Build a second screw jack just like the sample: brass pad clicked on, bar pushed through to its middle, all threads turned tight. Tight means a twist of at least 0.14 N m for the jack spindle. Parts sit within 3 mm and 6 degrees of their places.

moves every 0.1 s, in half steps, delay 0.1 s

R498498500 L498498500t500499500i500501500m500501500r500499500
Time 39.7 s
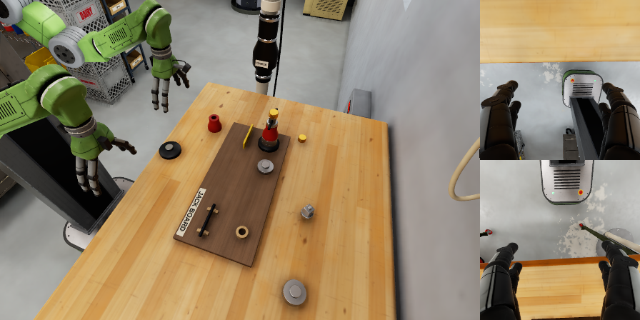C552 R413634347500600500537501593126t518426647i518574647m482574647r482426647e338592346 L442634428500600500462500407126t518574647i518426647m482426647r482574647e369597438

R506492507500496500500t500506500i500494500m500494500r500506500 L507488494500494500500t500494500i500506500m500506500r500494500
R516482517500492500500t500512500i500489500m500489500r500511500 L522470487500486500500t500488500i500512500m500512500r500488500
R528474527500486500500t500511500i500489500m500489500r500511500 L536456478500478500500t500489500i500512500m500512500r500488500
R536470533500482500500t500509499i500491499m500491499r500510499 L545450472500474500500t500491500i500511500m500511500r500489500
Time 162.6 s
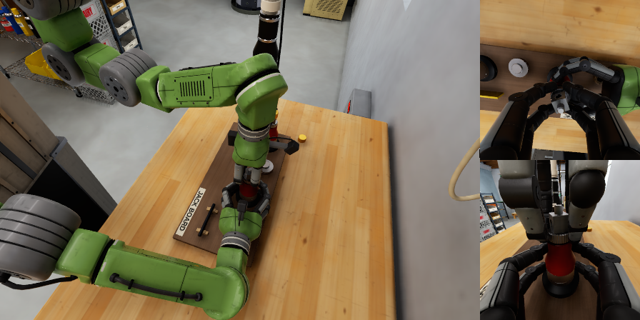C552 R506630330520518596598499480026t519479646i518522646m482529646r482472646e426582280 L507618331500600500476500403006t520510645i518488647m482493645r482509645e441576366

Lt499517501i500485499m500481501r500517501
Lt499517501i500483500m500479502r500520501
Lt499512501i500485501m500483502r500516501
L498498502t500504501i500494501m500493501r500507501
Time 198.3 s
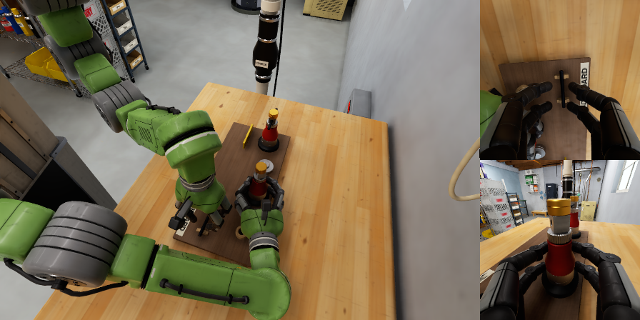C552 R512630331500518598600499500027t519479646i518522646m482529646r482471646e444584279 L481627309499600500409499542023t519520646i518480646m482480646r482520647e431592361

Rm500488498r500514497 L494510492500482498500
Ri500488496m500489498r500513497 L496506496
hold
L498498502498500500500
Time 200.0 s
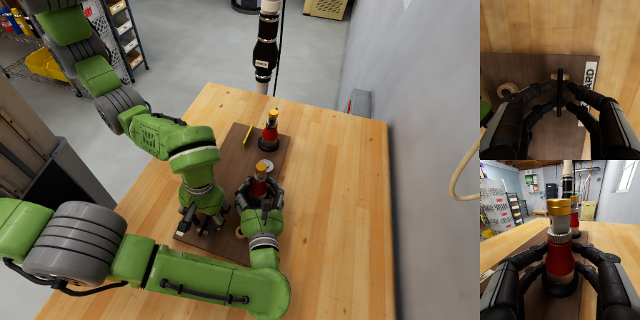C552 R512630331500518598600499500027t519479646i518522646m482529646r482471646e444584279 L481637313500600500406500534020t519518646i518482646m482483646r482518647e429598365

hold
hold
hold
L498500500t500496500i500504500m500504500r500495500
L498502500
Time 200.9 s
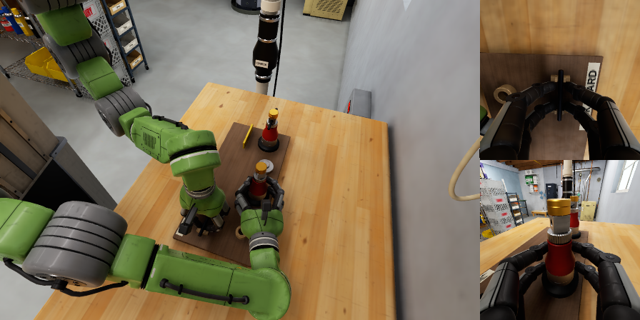C552 R512630331500518598600499500027t519479646i518522646m482529646r482471646e444584279 L481639312500600500406500534011t519514646i518486646m482487646r482513647e429599365

Lt500496500i500505500m500505500r500494499
Lt500495500i500505500m500501500r500499499
Lt500497499i500505498m500505498r500494497
Lt500492496i500513493m500514493r500485493
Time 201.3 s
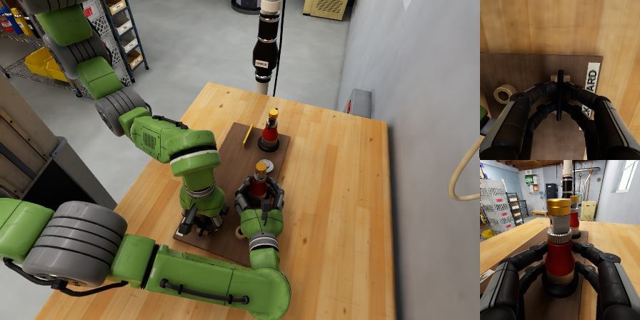C552 R512630331500518598600499500027t519479646i518522646m482529646r482471646e444584279 L481639312500600500406500534005t519510647i518489647m482489647r482509647e429599365

Lt500487492i500521488m500522488r500477488
Lt500486492i500521488m500523488r500478488
Lt500490495i500514493m500517492r500483491
Lt500496498i500506498m500507497r500491496
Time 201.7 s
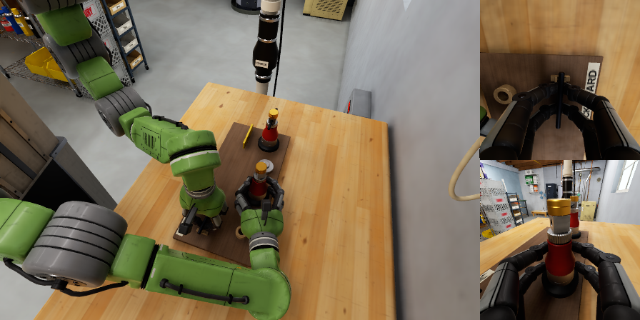C552 R512630331500518598600499500027t519479646i518522646m482529646r482471646e444584279 L481639312500600500406500534000t519505644i518497643m482496644r482503644e429599365

Lt500497499i500504499m500505498r500493497
Lt500499502i500499503m500500502r500501502
Lm500495503r500504502
Lt500498501i500500502
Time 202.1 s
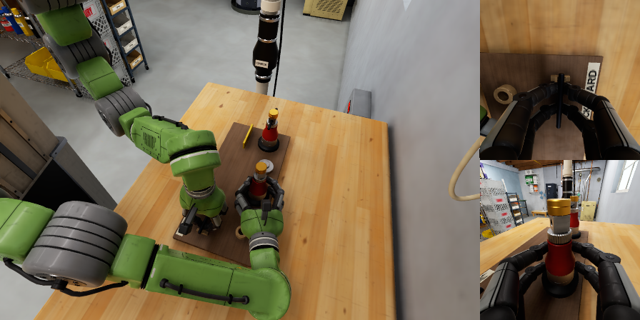C552 R512630331500518598600499500027t519479646i518522646m482529646r482471646e444584279 L481639312500600500406500534000t519506645i518496644m482496644r482503645e429599365

Lt500495498i500507497m500506498r500493498
Lt500491495i500514493m500514494r500485494
Rt499509497i501488496m501489498r501513497 Lt500492496i500511495m500512495r500488495
Li500511495
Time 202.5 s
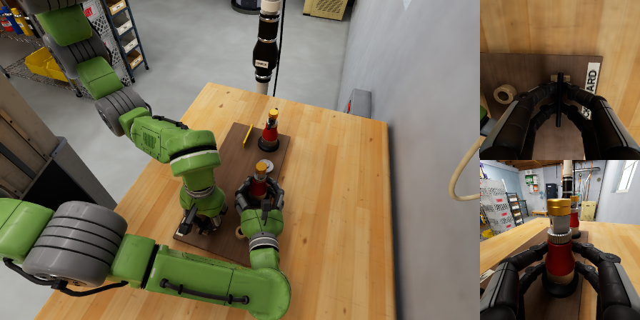C552 R512630331500518598600499500027t519479646i518522646m482529646r482471646e444584279 L481639312500600500406500534000t519506647i518495646m482495646r482503646e429599365

Lm500509496r500492496
Rt500510496i501486495m501487497r501515496 L498496502i500511495m500510496r500491496
Rt500511496i501484494m501484496r501517496 L498494502t500492496m500510495r500491495
Rt500513495i501482493m501482495r501519495 L498492502i500512494m500511495r500490495
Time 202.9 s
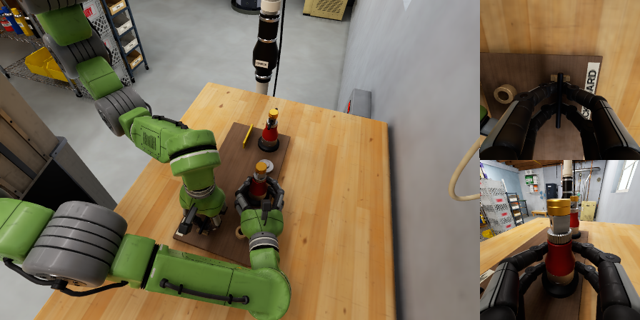C552 R512630331500518598600499500027t518479646i518522646m482529646r482471646e444584279 L481639312500600500406500534000t519505646i518496646m482497646r482501645e429599365

Ri501482493m501483495r501519495 L498490502t500491496
Ri501482493m501483495r501519495 L500486500i500512494m500512494
Ri501482494m501483496r501519495 L500484500t500494497i500509496m500508496r500493496
Rt500511496i501484495m501485497r501517496 L498486500
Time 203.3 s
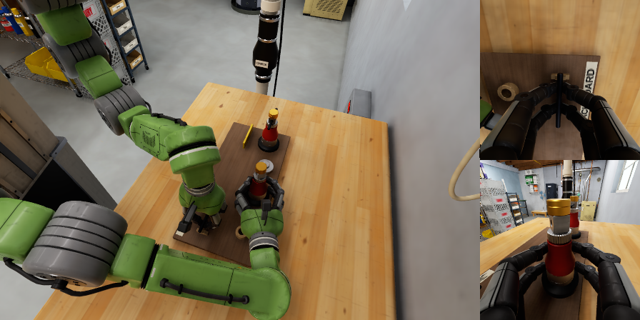C552 R512630331500518598600499500026t518479646i518521646m482529646r482471646e444584279 L481636312500600500406500534000t519504646i518497646m482497646r482501645e429598365

Rt500513496i501482494m501483496r501519495
Rt500513495i501482493m501483496r501519495 Lr500491496
Ri501482493m501483496r501519495 Lm500511495
Ri501482493m501483496r501519495
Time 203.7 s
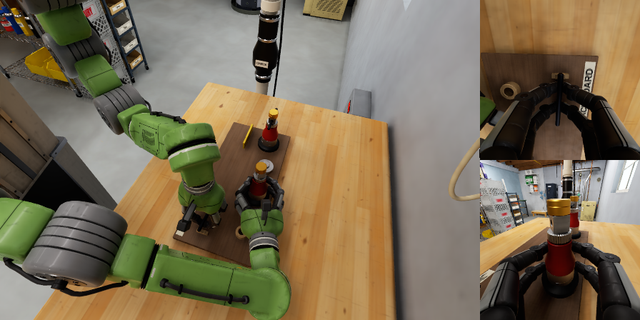C552 R512630331500518598600499500026t518479646i518521646m482529646r482471646e444584279 L481635312500600500406500534000t519505646i518496646m482494646r482503646e429597365

L498490502
L498472502500504500500
L500456504500506500500
L500450508500506500500
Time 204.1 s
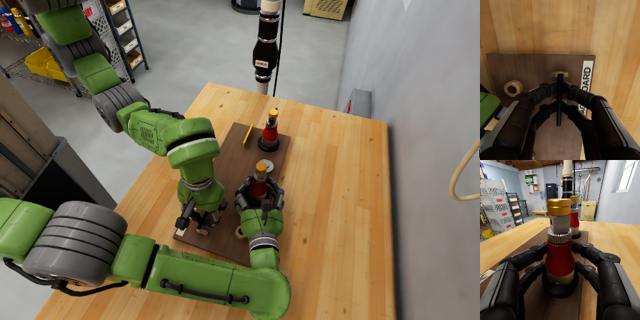C552 R512630331500518598600499500026t518479646i518521646m482529646r482471646e444584279 L481633312500600500406500535000t519505646i518496646m482494647r482504646e429595364

Rt500510496i501485495m501486497r501516496 L502450510500506500500r500489495
Rt500508497i501488496m501489498r501513497 L502454510500506500500
Ri501488496m501489498r501513497 L504464508500510500500t500493497i500510495m500512494r500489494
Rt500510496i501486495m501487497r501515496 L504478508502516500500t500493497i500510495m500512494r500489495
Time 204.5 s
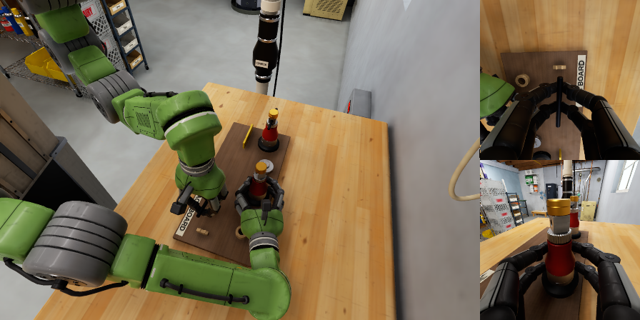C552 R512630331500518598600499500027t519479646i518522646m482529646r482471646e444584279 L481622314500600499408500540000t519505646i518496646m482496646r482501646e429588365

Rt500512496i501484494m501485496r501518496 L504486508502520500500m500511495
Rt500513495i501482493m501483496r501520495 L504488508500522500500r500491496
Ri501482493m501483496r501519495 L506488510500522500500
Ri501482493m501483496r501519495 L505488512500522500500
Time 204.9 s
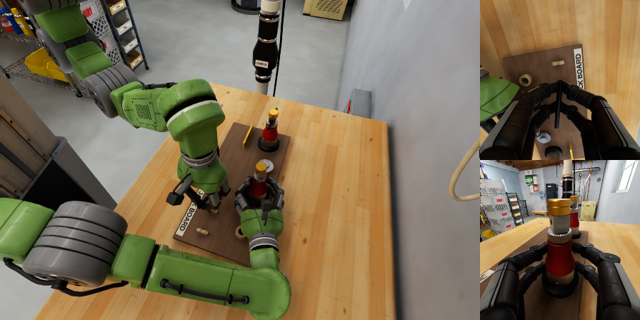C552 R512630331500518598600499500026t519479646i518521646m482529646r482471646e444584279 L483619316500600500415500553000t519505646i518496646m482494647r482502646e430584365

Ri501482494m501483496r501519495 L507488512500524500500t500491496i500512494m500514493r500489494
Rt499511496i501484495m501485497r501517496 L508490510500524500500t500493497i500510495m500510495r500492496
Rt499513496i501482494m501483496r501519495 L508492510500524500500
Rt500511496i501484494m501485497r501517496 L507492512500524500500
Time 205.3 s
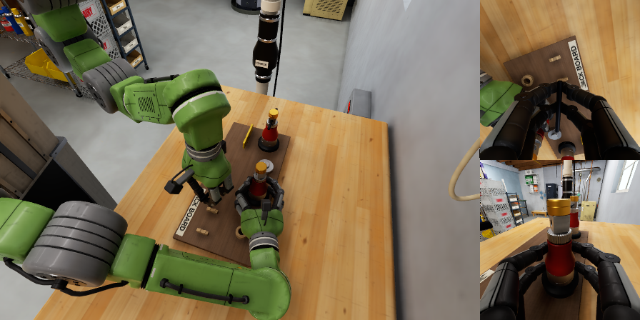C552 R512630331500518598600499500026t518479646i518521646m482529646r482471646e444584279 L484617318500600500426500567000t519505646i518496646m482496646r482501645e430581366

Rt500513495i501482493m501483496r501519495 L507494512500524500500
Ri501482493m501483496r501519495 L507494512500524500500
Ri501482493m501483496r501519495 L509496512500524500500t500492496i500512494m500511495r500491495
Ri501482493m501483496r501519495 L509496512500522500500t500493497i500510496m500509496r500492496
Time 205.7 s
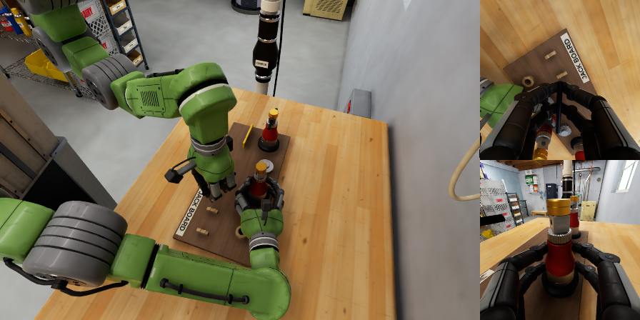C552 R512630331500518598600499500026t518479646i518521646m482529646r482471646e444584279 L486616320499600500439500579000t519505646i518496646m482496646r482501645e430579367

L509498512500522500500
L509498514500522498500e506504500
L513498515500520498500e506506498
L515500513500518500500e510502498
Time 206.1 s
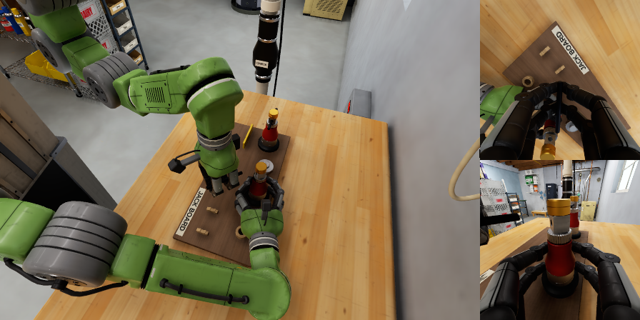C552 R512630331500518598600499500026t518479646i518521646m482529646r482471646e444584279 L489615323500600500451500587000t519505646i518496646m482496646r482501645e431578367

L517500511500518500500e512500497
Rt500508497i501488496m501489498r501513497 L519504511500516500500e512500497
Rt500510496i501486495m501487497r501515496 L519502511500514500500e510500498
Rt500511496i501484494m501485496r501517496 L517502511500512498500e510500498
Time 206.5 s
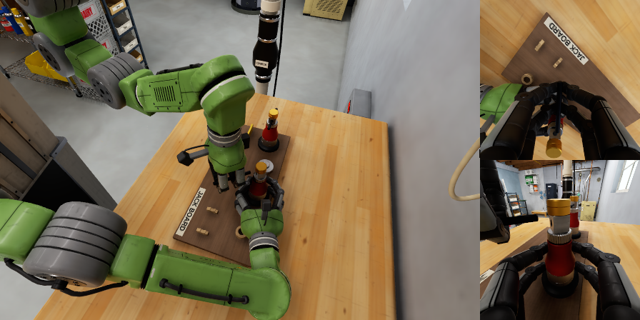C552 R512630331500518598600499500026t518479646i518521646m482529646r482471646e444584279 L493616325499600500463500593000t519505647i518496646m482496646r482501645e433579367

Rt500513495i501482493m501483495r501520495 L512502509500510498500e506500498
Ri501482493m501483496r501520495 Le504500498
Ri501482493m501483496r501519495
Rt500511496i501485494m501485497r501517496
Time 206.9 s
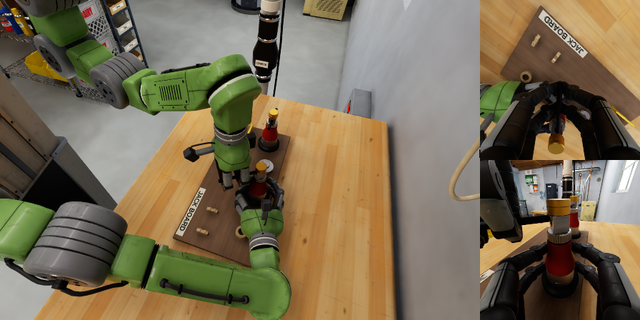C552 R512630331500518598600499500026t518479646i518521646m482529646r482471646e444584279 L496616327500600500469500595000t519505647i518496646m482496646r482501645e435578367

Rt500513495i501483493m501483496r501520495
Rt500508497i501489496m501489498r501513497 L498500502
Rt500510496i501486495m501487497r501515496 L498502500
Rt500511496i501484494m501485496r501517496 L500504500
Rt500509497i501488496m501489498r501513497 L500504500
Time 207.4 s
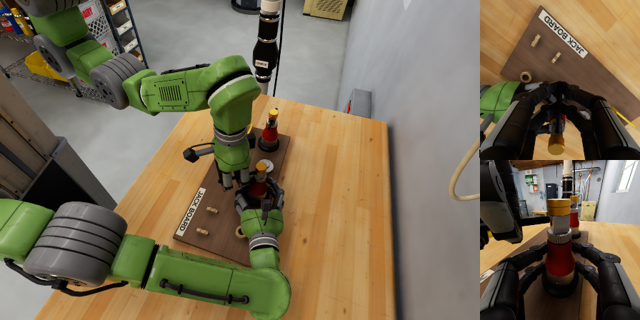C552 R512630331500518598600499500026t519479646i518522646m482529646r482471646e444584279 L496617326500600500469500595000t519505647i518496646m482496646r482501645e435579367

Ri501488496m501489498r501513497 L500504500
Ri501488496m501489498r501513497
Ri501488496m501489498r501513497 L498500500
hold
L500500502
L504500504
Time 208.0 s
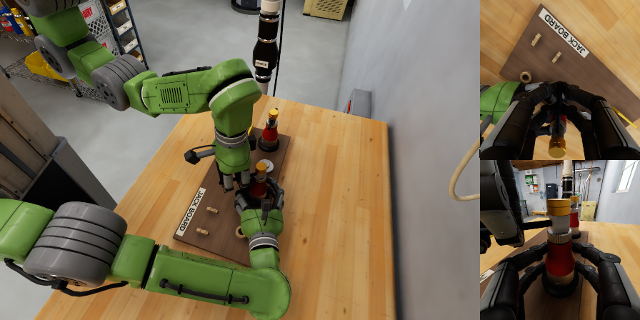C552 R512630331500518598600499500027t519479646i518522646m482529646r482471646e444584279 L496618326500600500469500595000t519505647i518496646m482496646r482501645e435580367

L506500504
L506498504
L504498502
Ri501487496m501488498r501514497 L502498502
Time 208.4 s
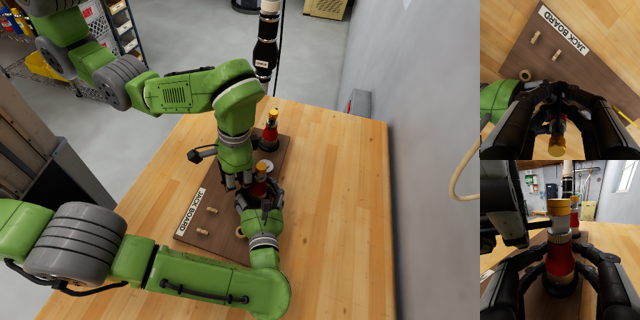C552 R512630331500518598600499500027t519479646i518522646m482529646r482471646e444584279 L497618327500600500469500595000t519505646i518496646m482494647r482503646e436580367

Ri501488496m501489498r501513497
Ri501488496m501489498r501513497
Ri501488496m501489498r501513497
Ri501488496m501489497r501513497
Ri501488496m501489497r501513497 L502500502
Ri501488496m501489498r501513497 L508500504
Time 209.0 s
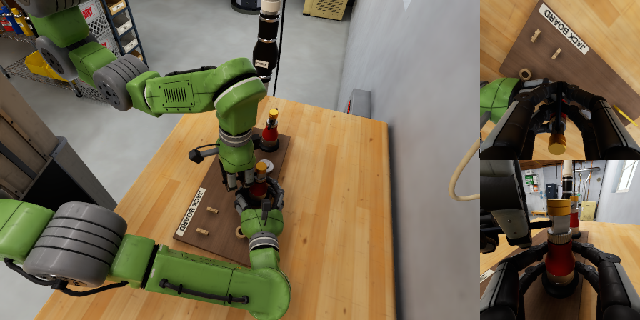C552 R512630331500518598600499500027t519479646i518522646m482529646r482471646e444584279 L498618327500600500469500595000t519505646i518496646m482493647r482504646e436580367

L510498504
L510498504
Ri501487496m501487498r501514497 L510498504
Rt500511496i501485494m501485496r501516496 L508498504
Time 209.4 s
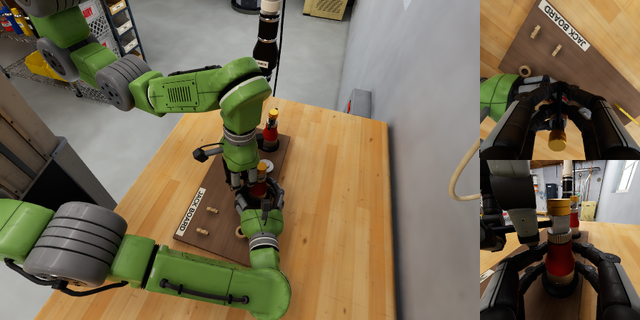C552 R512630331500518598600499500027t519479646i518522646m482529646r482471646e444584279 L500618328500600500469500595000t519505646i518496646m482493647r482504646e437579366

Rt500512496i501483494m501483496r501518496 L508498504500500500500
Rt500508497i501488496m501489498r501513497 L506500504
Ri501488496m501489498r501513497 L504500502
Ri501488496m501489498r501513497 L502498502
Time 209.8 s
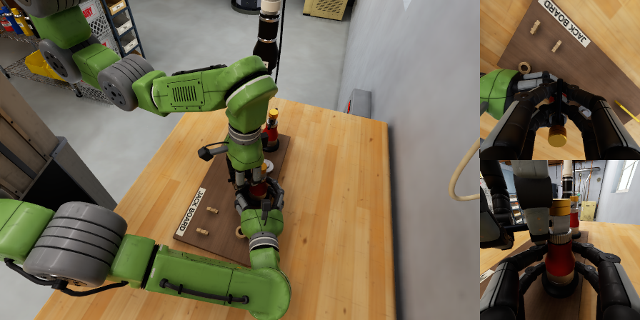C552 R512630331500518598600499500026t519479646i518522646m482529646r482471646e444584279 L502618328500600500469500595000t519505647i518496646m482493647r482504646e439579366

Rt499509497i501487496m501488498r501514497 Lt500491496i500513494m500515493r500487494
Ri501488496m501489498r501513497 Lt500489494i500515492m500517491r500485492
Ri501487496m501488498r501514497 Lt500487493i500518490m500520490r500483491
Rt500511496i501485494m501486496r501517496 Lt500486493i500520489m500522489r500481490
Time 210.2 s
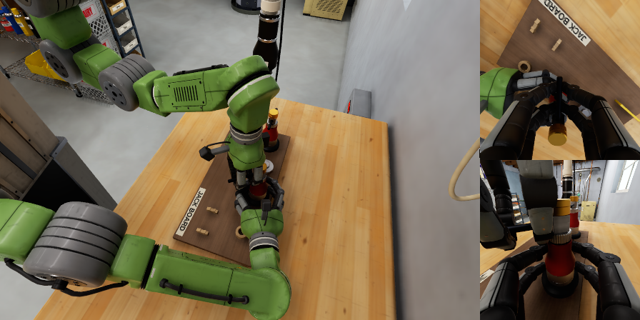C552 R512630331500518598600499500027t518479646i518522646m482529646r482471646e444584279 L503618328500600500469500595000t519506647i518495647m482493647r482504646e439579366

Rt500513495i501482493m501482495r501520495 Lt500489494i500517491m500518490r500484491
Ri501482493m501482495r501519495 Lt500501497i500502496m500504495r500498496
Ri501483494m501483496r501520495 Lt500514500i500486500m500489499r500515500
Ri501483494m501483496r501520495 Lt500518500i500480501m500483500r500520501
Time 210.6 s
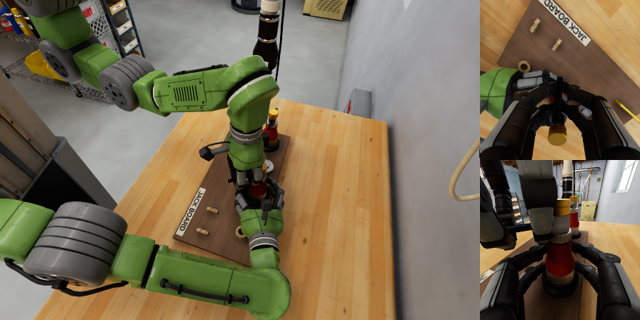C552 R512630331500518598600499500026t518479646i518521646m482529646r482471646e444584279 L503618328500600500469500595000t519507646i518495646m482493647r482504646e439579366

Lt500514501i500482502r500518502
Li500490501
Li500497500
Rt500508497i501489496m501489498r501513497 Lm500499500r500501500
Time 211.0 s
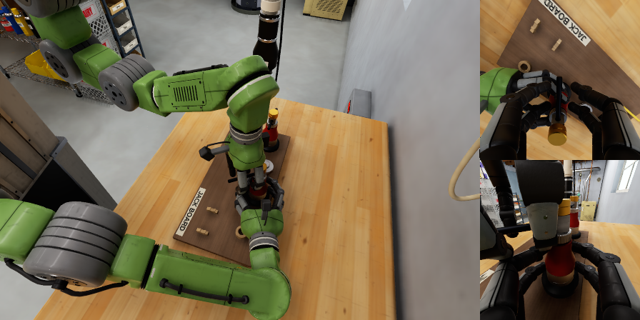C552 R512630331500518598600499500026t518479646i518521646m482529646r482471646e444584279 L502618328500600500469500595029t519523646i518478647m482477647r482523646e439579366

Rm501489498r501513497 Lm500501500
Rm501489498r501513497 Lr500499500
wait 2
L494498500i500498500
L488498499
L482496497
L476494495i500500501
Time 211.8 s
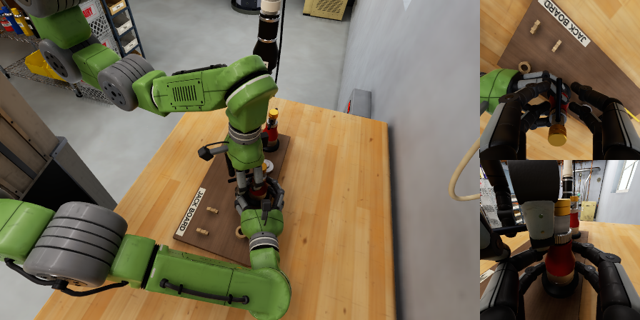C552 R512630331500518598600499500027t518479646i518522646m482529646r482471646e444584279 L502618328500600500469500595030t519523646i518477646m482477647r482523646e439579366

Rt500509497i500487496m500488497r500514497 L472494493i500501500
Rt500511497i500485495m500485497r500516496 L472494491
Rt500512496i500483494m500483496r500519495 L476494493
Rt500510496i500485495m500485496r500516496 L480496495
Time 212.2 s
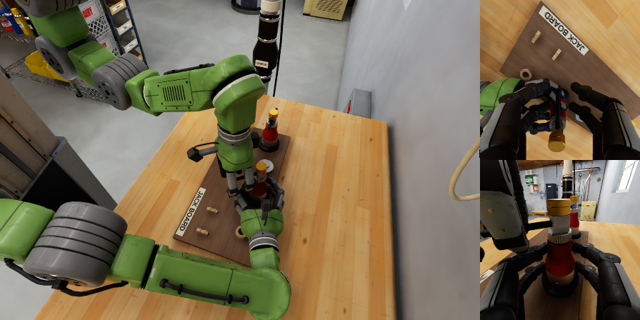C552 R512630331500518598600499500027t518479646i518522646m482529646r482471646e444584279 L497617327500600500469500595031t519523646i518477647m482477647r482523646e435579367

Rt500508497i500488496m500489497r500513497 L488498497
hold
hold
Rt500510496i500486495m500486497r500515496 Lt500492500i500505500
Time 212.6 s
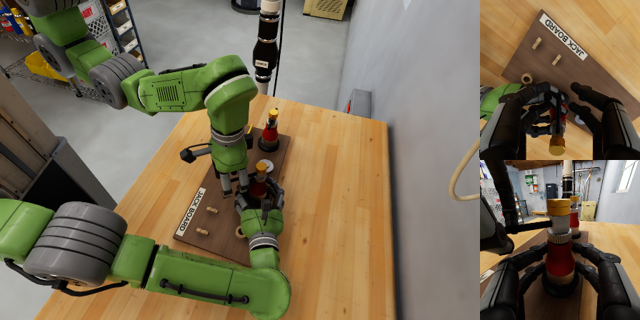C552 R512630331500518598600499500027t518479646i518522646m482529646r482471646e444584279 L494616326500600500469500595030t519523646i518477647m482477647r482523646e434579367

Rt500511496i500484495m500484497r500518496 Lt500494501
Rt500513496i500482494m500482496r500520495 Lt500494501i500505500
Rt500510496i500485495m500485497r500516496 Lt500492500i500505500
Rt500508497i500488496m500489498r500513497 Lt500491499i500506500
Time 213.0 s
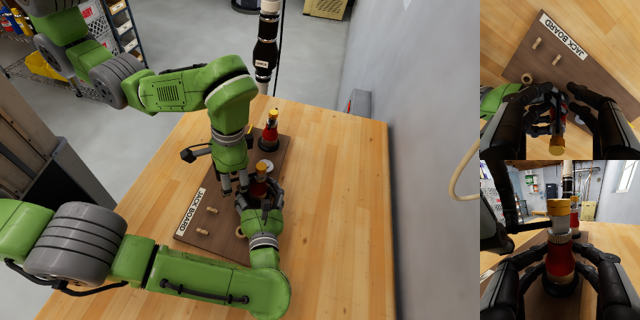C552 R512630331500518598600499500026t518479646i518522646m482529646r482471646e444584279 L494616326500600500469500595020t519517647i518481647m482477647r482523646e434579367

Lt500491498i500506499
Rt500509497i500487496m500488497r500514497 Lt500495499i500506499
Rt500511496i500485495m500485496r500516496 Li500507498
Rt500512496i500483494m500483496r500519495 Li500506499
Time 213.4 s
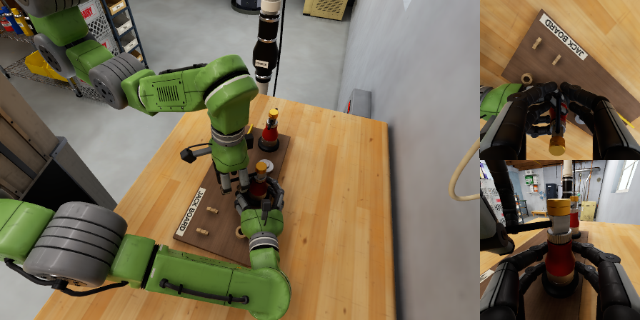C552 R512630331500518598600499500027t519479646i518522646m482529646r482471646e444584279 L494616326500600500469500595003t519507646i518488646m482477647r482523646e434579367

Rt500510496i500485495m500486497r500516496 Li500506499
Rt500508497i500488496m500489498r500513497 Li500504499
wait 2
Rt500509497i500487496m500488497r500514497 L500496500
Rt500511497i500485495m500485497r500516496 L502494500
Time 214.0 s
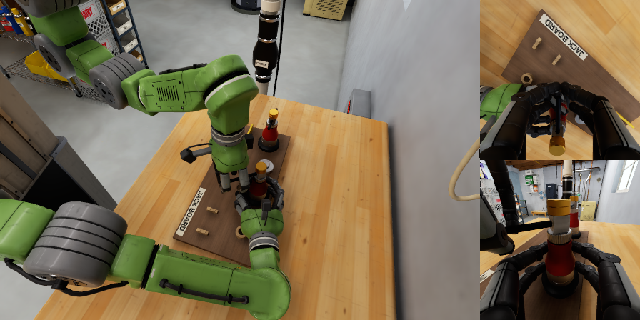C552 R512630331500518598600499500027t519479646i518522646m482529646r482471646e444584279 L494616326500600500469500595000t519507646i518493645m482477647r482523646e434579367

Rt500509497i500487496m500487497r500514497 L504494500
Rt500508497i500488496m500489498r500513497 L504496502
L506496504
L508498504
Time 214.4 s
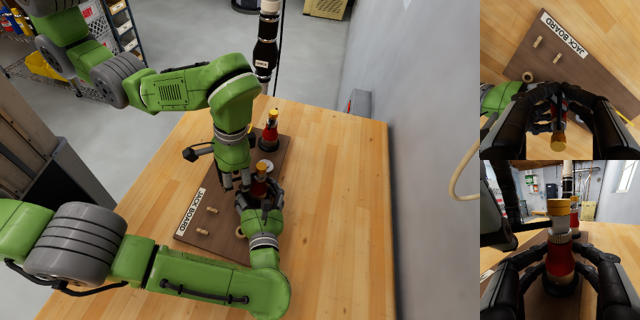C552 R512630331500518598600499500027t519479646i518522646m482529646r482471646e444584279 L496615326500600500469500595000t519507646i518493645m482477647r482523646e435578367

L508498504
L508498504
Rt500510497i500486496m500486497r500515497 L510498502
Rt500511496i500484494m500484496r500517496 L508498502
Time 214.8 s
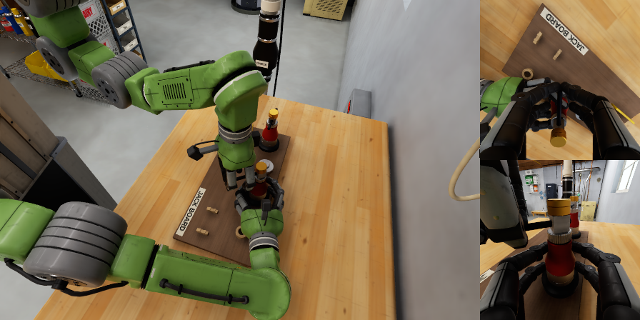C552 R512630331500518598600499500027t519479646i518522646m482529646r482471646e444584279 L498615327500600500469500595000t519507646i518493645m482477647r482523646e436578366

Rt500513495i500482493m500482495r500519495 L504498502
Rt500508497i500488496m500489498r500513497
hold
hold
Rt500509497i500487496m500487497r500514497 L504498502
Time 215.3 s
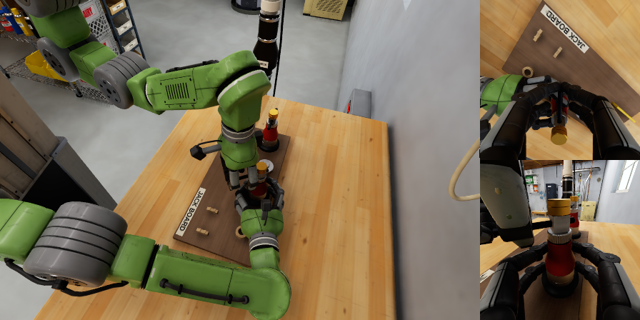C552 R512630331500518598600499500027t519479646i518522646m482529646r482471646e444584279 L499615327500600500469500595000t519507646i518494645m482477647r482523646e437577366

Rt500511496i500485495m500485496r500517496 L508498504
Rt500509497i500487496m500487497r500514497 L510498504
Rt500508497i500488496m500489498 L510500504
L510500504
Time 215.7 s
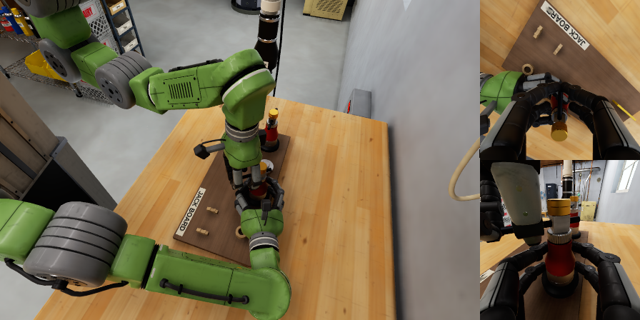C552 R512630331500518598600499500027t519479646i518522646m482529646r482471646e444584279 L501615327500600500469500595000t519507646i518494645m482477647r482523646e438577366

L508500506
Rt500509497i500487496m501487497 L510498506t500498499i500503499
Rt500508497i500488496m501488497r501513497 L510498506
L508498504i500502499
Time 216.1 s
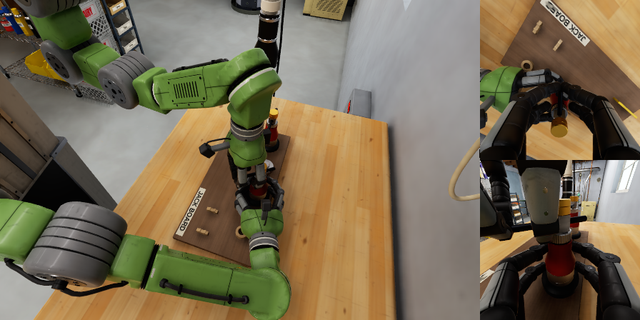C552 R512630331500518598600499500027t519479646i518522646m482529646r482471646e444584279 L503615328500600500469500595000t519507646i518494645m482477647r482523646e440577365

L504500502
Lt500499500
hold
L498498502
